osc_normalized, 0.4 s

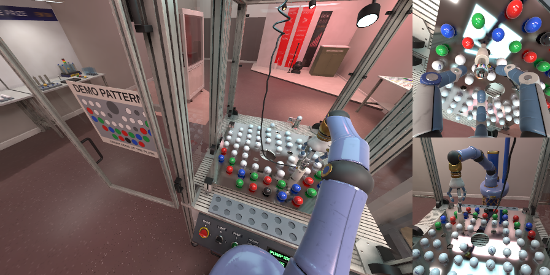R 674 -159 232, 6 -2 -100, -1 100 -2, 60, tips 0 -38 146, 33 19 147, -33 19 146. Base. Head 20 39. Camera 21 180 778, 73 27 -63, 34 -94 0

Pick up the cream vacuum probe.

[-0.003, -0.008, -0.196, 0.000, 0.000, 0.000, 0.35, 0.000, 0.034, 0.000, -0.031, -0.022, 0.000, 0.027, -0.016, 0.000, 0.000, 0.000, 0.000, 0.000, 0.000]
